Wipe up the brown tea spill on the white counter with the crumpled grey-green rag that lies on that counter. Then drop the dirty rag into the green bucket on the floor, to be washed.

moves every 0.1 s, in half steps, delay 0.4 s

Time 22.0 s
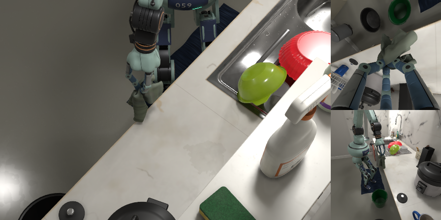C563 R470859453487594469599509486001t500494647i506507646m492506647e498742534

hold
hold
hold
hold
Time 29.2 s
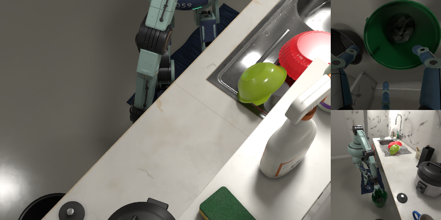C563 R456999465485594471598510480131t500426646i564537647m437536647e479878510

hold
R500498500
hold
R499494502
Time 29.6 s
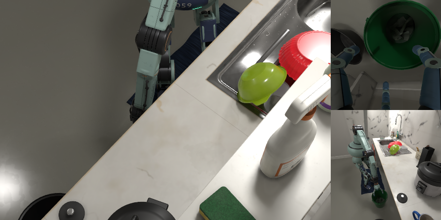C563 R456999465485594471598510480131t500427646i564537647m437536647e479878510

R498488503500502500500
R495472504
R490456508500502500500
R486438510500504500500
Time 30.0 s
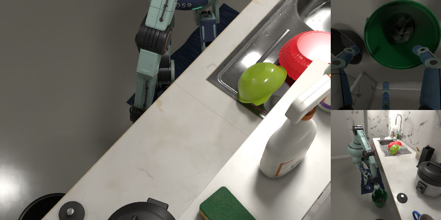C563 R456999465485594471598510480130t500427646i564537647m437536647e479878510

R484424513502506501500
R481414513502506501500
R480410515502506501500
R480410515503506500500
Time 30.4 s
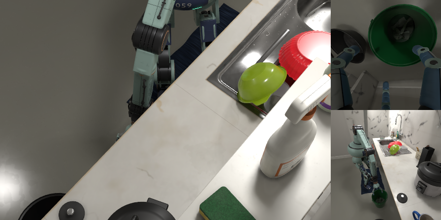C563 R454999467484594471597510479130t500427646i564537647m437536647e477870505

R480412515503506500500
R482420515502506501500
R486432512
R488450506500504500500
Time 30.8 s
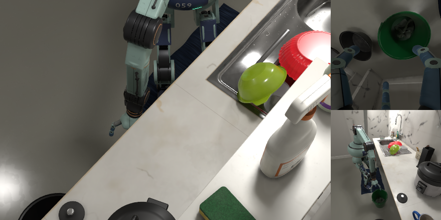C563 R450991470482594472596511474131t500427646i564537647m437536647e472849498

R492468504
R496482502
hold
hold
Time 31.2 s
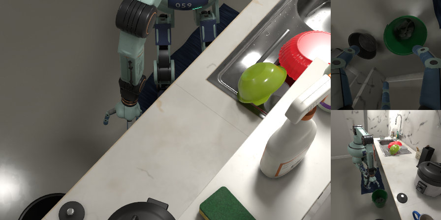C563 R446974473481594473595511471131t500427646i564537647m437536647e468831496

hold
hold
hold
hold
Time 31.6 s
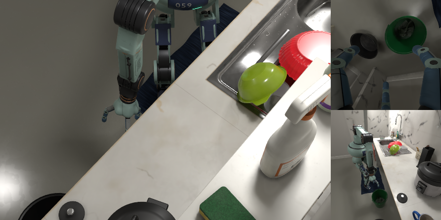C563 R446971474481594473595511470131t500427646i564537647m437536647e467826496

hold
hold
hold
hold
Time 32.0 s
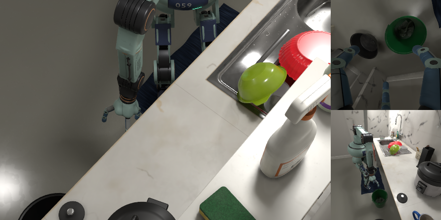C563 R446971474481594473595511470131t500427646i564537647m437536647e467826496

hold
hold
hold
hold
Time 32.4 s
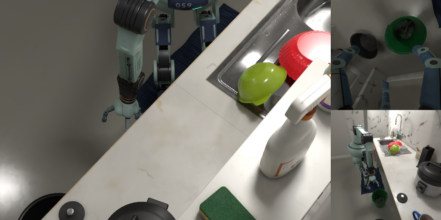C563 R446971474481594473595511470131t500427646i564537647m437536647e467826496

hold
hold
hold
hold
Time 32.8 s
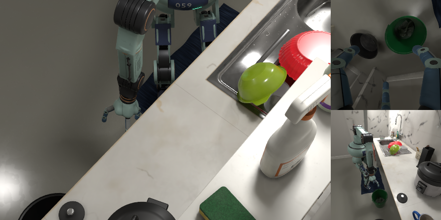C563 R446971474481594473595511470131t500427646i564537647m437536647e467826496

done
